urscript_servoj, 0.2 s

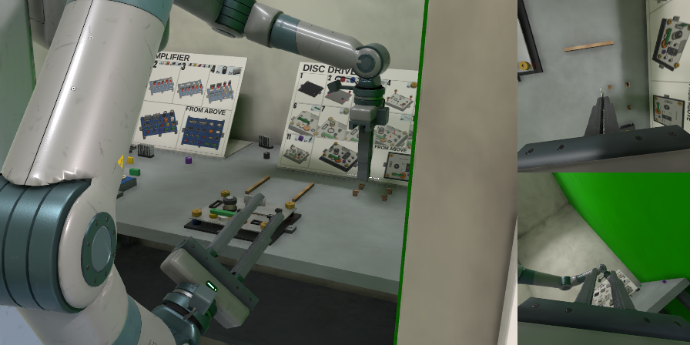R joints -39 37 -36 99 23 74 -148, 221 -216 169, 81 36 46, 59 -43 -69, 30. L joints 64 20 -88 72 68 -76 1, 663 108 64, 1 0 -100, 80 60 1, 4. Torso joints 929. Base. Camera -197 -957 512, 46 83 -31, 88 -48 1
servoj([-0.6876, 0.6420, -0.6316, 1.7256, 0.4067, 1.2977, -2.5894]) # right
rq_move(195) # right
servoj([1.1195, 0.3456, -1.5321, 1.2542, 1.1866, -1.3290, 0.0170]) # left
rq_move(247) # left
set_torso([0.929])
set_base([0.000, 0.000, 0.0000])

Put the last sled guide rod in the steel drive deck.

servoj([-0.6887, 0.6426, -0.6313, 1.7277, 0.4071, 1.2966, -2.5901]) # right
servoj([1.1028, 0.4283, -1.5654, 1.5228, 1.1456, -1.3653, 0.2063]) # left
rq_move(255) # left
set_base([0.000, 0.000, 0.0001])
